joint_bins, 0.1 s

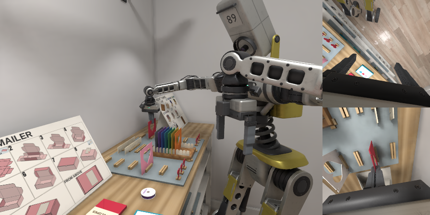R joints 69 83 -77 84 -99 87 -53, 368 -561 123, -9 -13 -99, 81 -59 0, 1. L joints 90 66 -73 131 -78 103 -114, 320 240 252, 0 0 -100, 0 100 0, 110. Torso joints 451. Base. Camera 639 680 441, -26 -95 -17, -96 27 -2

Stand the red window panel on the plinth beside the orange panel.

133 129 132 129 128 137 127 0 128 128 128 128 128 128 128 255 128 128 128 128
